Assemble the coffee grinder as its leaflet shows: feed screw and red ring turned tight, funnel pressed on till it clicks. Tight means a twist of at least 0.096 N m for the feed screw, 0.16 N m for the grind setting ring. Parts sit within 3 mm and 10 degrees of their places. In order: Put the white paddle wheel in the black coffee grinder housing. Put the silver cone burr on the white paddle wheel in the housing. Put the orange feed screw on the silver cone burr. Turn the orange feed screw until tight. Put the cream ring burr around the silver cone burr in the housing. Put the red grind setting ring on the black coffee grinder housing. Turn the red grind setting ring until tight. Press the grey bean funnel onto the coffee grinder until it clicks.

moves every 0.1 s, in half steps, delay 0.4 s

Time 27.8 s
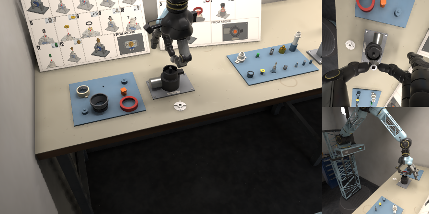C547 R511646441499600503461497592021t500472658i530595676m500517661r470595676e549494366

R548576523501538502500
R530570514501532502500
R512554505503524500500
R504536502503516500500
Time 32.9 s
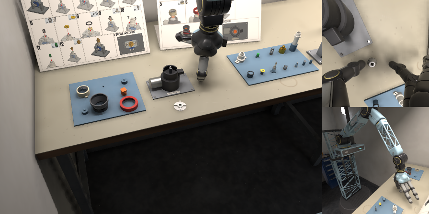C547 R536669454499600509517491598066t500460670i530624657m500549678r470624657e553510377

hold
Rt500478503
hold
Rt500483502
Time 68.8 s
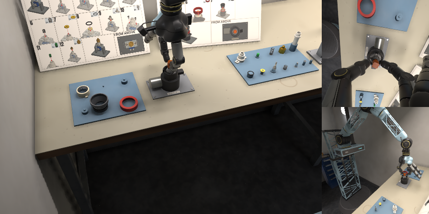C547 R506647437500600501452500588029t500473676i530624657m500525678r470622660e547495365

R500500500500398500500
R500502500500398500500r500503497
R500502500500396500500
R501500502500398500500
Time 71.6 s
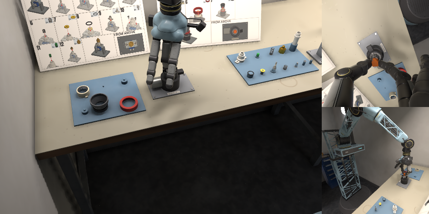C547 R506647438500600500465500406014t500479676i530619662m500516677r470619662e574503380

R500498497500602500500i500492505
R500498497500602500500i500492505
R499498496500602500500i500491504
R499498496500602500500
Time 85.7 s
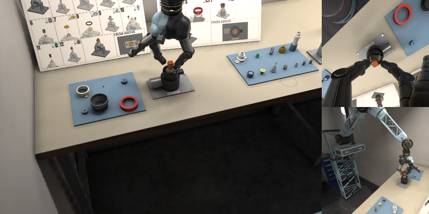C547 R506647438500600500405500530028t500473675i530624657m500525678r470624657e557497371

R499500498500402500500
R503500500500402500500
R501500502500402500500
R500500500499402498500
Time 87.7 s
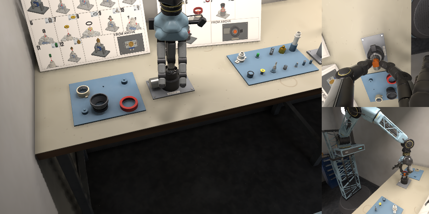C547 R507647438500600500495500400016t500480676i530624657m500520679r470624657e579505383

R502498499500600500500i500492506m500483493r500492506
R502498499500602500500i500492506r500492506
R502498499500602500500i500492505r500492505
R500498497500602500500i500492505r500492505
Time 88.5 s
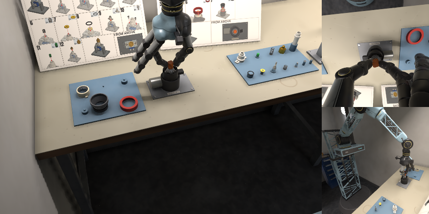C547 R507647438500600500400500494014t500481676i530610669m500518678r470610669e562498374

R497498497500606500500i500497501r500497501
R497498497500606500500
R499498498500606500500i500497501r500497501
R496498498500606500500i500496501r500496501
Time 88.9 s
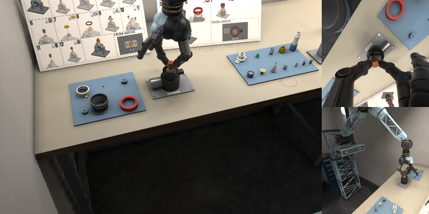C547 R507647438500600500424500565014t500481676i530601674m500518678r470601674e552496369

R496498498500606500500
R497498500500604500500
R497498500500602500500
R497498500500602500500
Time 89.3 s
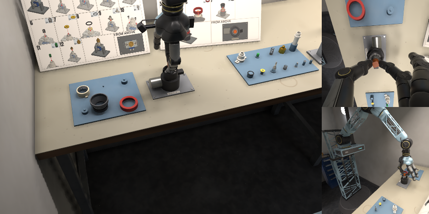C547 R507647438500600500492500600014t500481676i530598675m500518678r470598675e543496364

R496498501500602500500
R497498503500600500500
R498498501500600500500
R498498501500600500500
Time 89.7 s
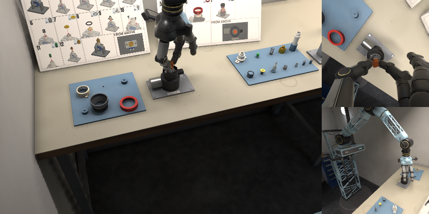C547 R507647437500600500564500577014t500481676i530594676m500518678r470594676e533497358

R498498501499598498500
R498498501499596498500
R500498503502596499500
R500498503502572499500
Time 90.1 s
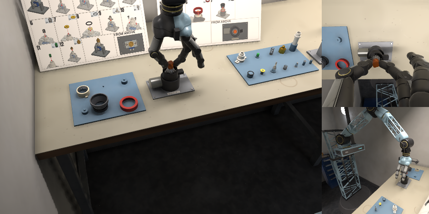C547 R507647438499600500599501513014t500481676i530594676m500518678r470594676e525500353

R500498500500534500500
R501498502
hold
Rm500483494
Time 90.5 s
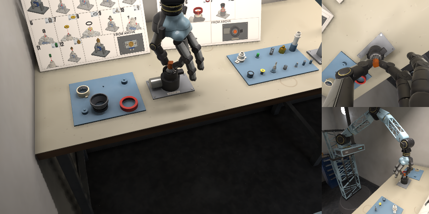C547 R507647438500600500583500444014t500481676i530594676m500518678r470594676e516504349

R500498500500500500500t500505498m500492497
R500498500500502500500t500499500m500499500
R500498500500504500500m500501500
R500498500500506500500t500499500
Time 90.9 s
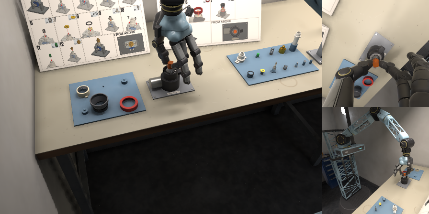C547 R506647438500600500573500432014t500482676i530594676m500519678r470594676e515505348

R500500500500484500500t500499500m500500499
R502502499500450500500t500498500i500502499m500500499r500502499
R503500500500422500500t500494500i500506498m500504499r500506498
R503498500500408500500t500494500i500517491m500506500r500515492
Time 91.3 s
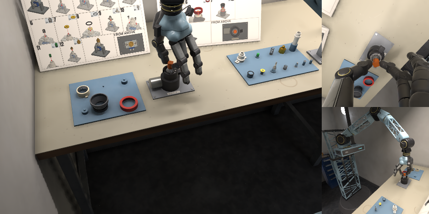C547 R506647438500600500572500430017t500480676i530594676m500521679r470594676e515506348

R500498500500402500500t500495500i500520489m500504500r500517490e533482517
R500500500500402500500i500518488m500501500r500516490
R500500500500402500500i500513490m500499500r500513491
R500498500500400500500t500499500i500509493r500510493
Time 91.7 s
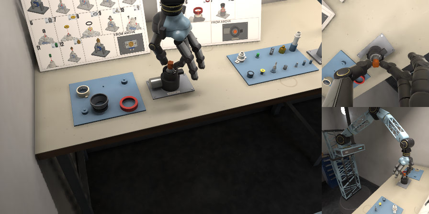C547 R507647438500600500593500464023t500477676i530599674m500523678r470599674e518504350

R502498499500398500500i500506495r500508494
R502500499498398501500r500505496
R500500500498398501500
R501498502498398501500
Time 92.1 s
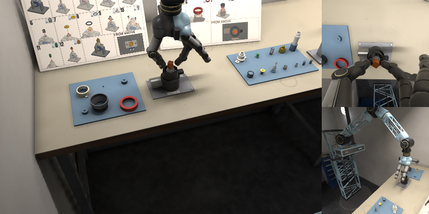C547 R506647438500600500594499535029t500473676i530620661m500525678r470618662e525500354

R500498500500398500500
R500500500500398500500
R500500500500398500500
R500500500498398501500
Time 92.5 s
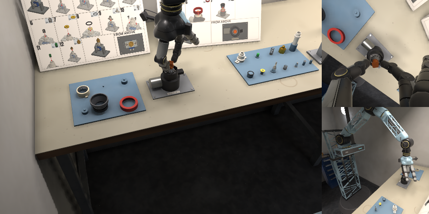C547 R506647438500600500544500590029t500473676i530624657m500525678r470625657e534497359

R502500499498398501500
R503500500500398500500
R500500500500398500500
R500500500500398500500
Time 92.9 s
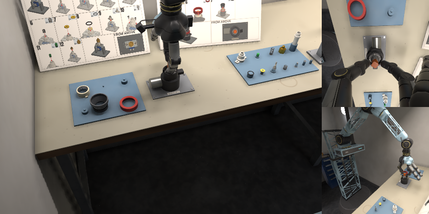C547 R506647438500600500470500595029t500473676i530624657m500525678r470625657e543496364

R501500502500398500500
R501500502500398500500
R500500500500418500500
R500500500500458500500
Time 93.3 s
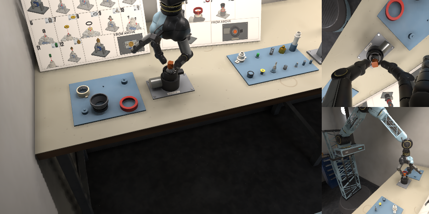C547 R506647438500600500412500548029t500473676i530624657m500525678r470625657e553496369

R500498500500488500500
R499498498
hold
Rt500503500m500498500
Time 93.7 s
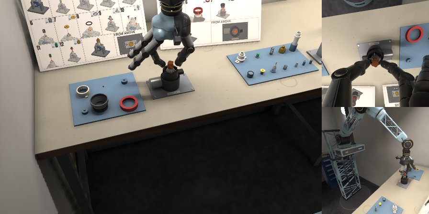C547 R506647438500600501401500485029t500473676i530624657m500525678r470625657e562498374

Rt500507500m500494500
Rt500510500m500491500
Rt500504500m500497500
Rt500505498i500498502m500493497r500499501
Rt500513494i500493505m500481491r500496504
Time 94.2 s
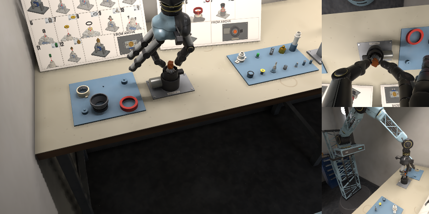C547 R506647438500600501401500484027t500474676i530624657m500524678r470625657e563498374

Rt500521490i500493506m500469484r500492507
Rt500522490i500492506m500468484r500491507
R500498500500506500500t500523490i500492506m500468484r500492506
R500498500500518500500i500492506r500492506
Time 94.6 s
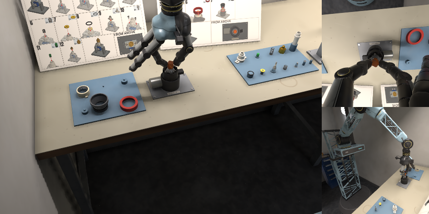C547 R506647438500600501401500484016t500479676i530624658m500518677r470624658e563498374

R500498500500542500500i500492505r500492505
R500498500500570500500i500492505r500492505
R500498497500592500500i500492505r500494504
R500498497500600500500i500492505r500493504
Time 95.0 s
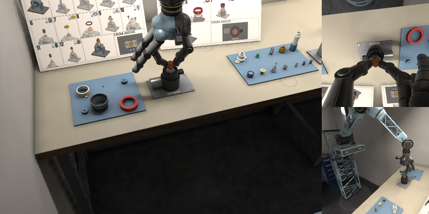C547 R506647438500600500401500487013t500481675i530613666m500516676r470614666e562498374

R499498498500600500500
R499498498500600500500i500496502r500497501
R499498498500600500500r500497501
R499498498500600500500
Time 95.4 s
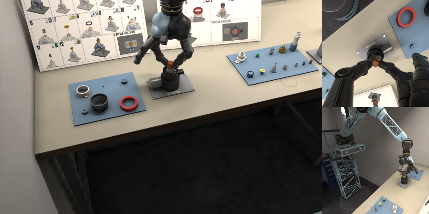C547 R507647438500600500408500540013t500481675i530604672m500517676r470606671e557497371

R499498498500600500500i500498501r500496502
R499498498500598500500r500496502
R499498498500598500500
R497498500500600500500
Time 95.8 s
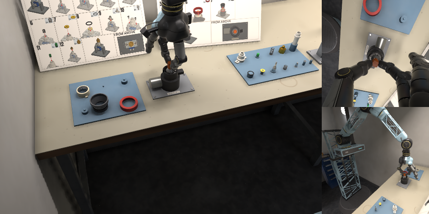C547 R507647438500600500459500591012t500481675i530599675m500517676r470600674e548496367

R497498500502600499500
R497498500502600499500
R497498500500600500500
R497498500500600500500
